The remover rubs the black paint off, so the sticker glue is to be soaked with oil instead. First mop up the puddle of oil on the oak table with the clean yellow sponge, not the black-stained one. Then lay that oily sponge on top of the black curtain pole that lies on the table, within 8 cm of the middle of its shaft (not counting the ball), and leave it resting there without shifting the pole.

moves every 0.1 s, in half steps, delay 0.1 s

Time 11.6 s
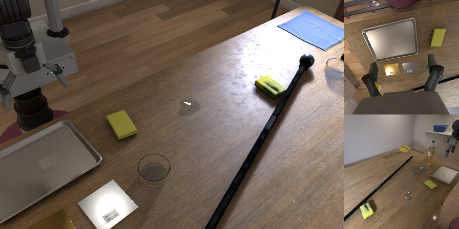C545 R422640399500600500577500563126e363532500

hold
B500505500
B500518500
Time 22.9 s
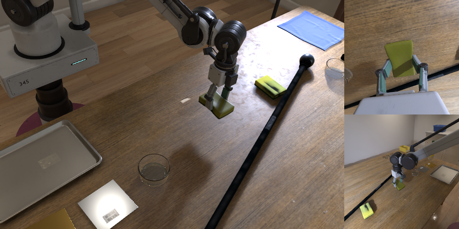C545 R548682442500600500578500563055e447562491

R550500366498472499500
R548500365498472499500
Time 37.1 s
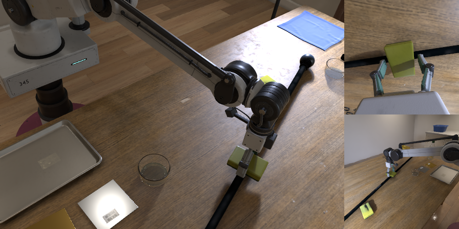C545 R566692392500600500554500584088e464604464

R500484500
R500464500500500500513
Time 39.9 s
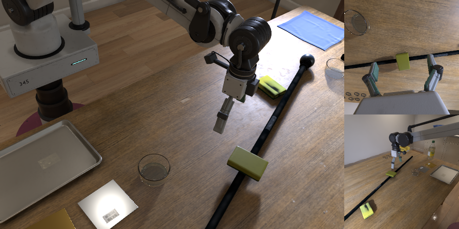C545 R548657405500600500554500584124e446568476

hold
hold
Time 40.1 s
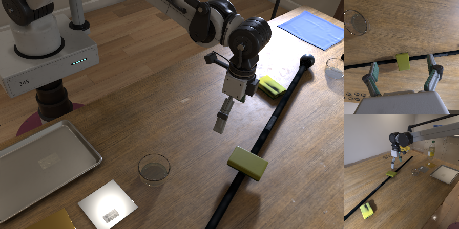C545 R548657405500600500554500584124e446568476

hold
hold
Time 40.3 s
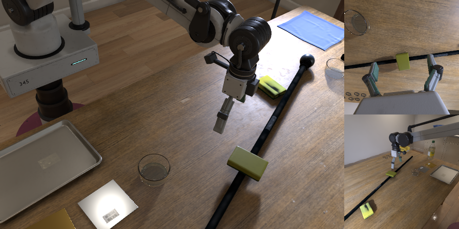C545 R548657405500600500554500584124e446568476

hold
hold
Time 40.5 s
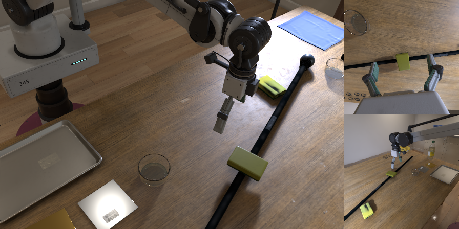C545 R548657405500600500554500584124e446568476

hold
hold
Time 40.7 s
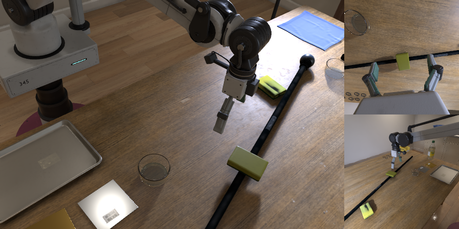C545 R548657405500600500554500584124e446568476

hold
hold
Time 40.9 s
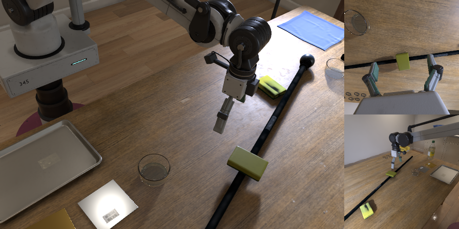C545 R548657405500600500554500584124e446568476

hold
hold
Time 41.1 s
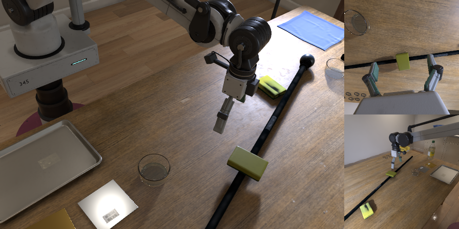C545 R548657405500600500554500584124e446568476

hold
hold
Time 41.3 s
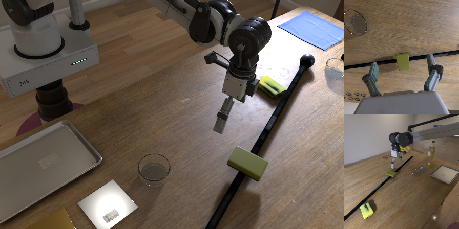C545 R548657405500600500554500584124e446568476

hold
hold
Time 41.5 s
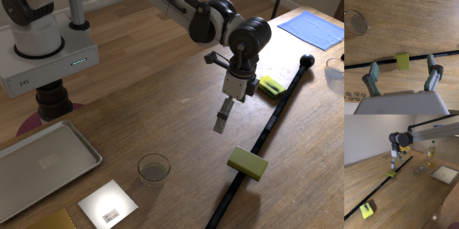C545 R548657405500600500554500584124e446568476

hold
hold
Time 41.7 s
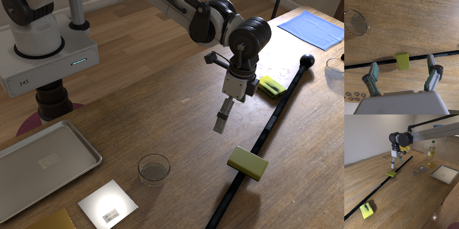C545 R548657405500600500554500584124e446568476

hold
hold
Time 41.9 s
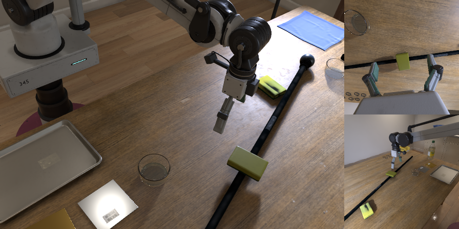C545 R548657405500600500554500584124e446568476

hold
hold
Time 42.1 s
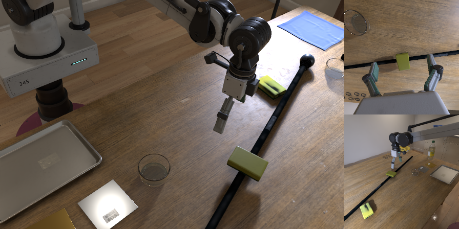C545 R548657405500600500554500584124e446568476

done
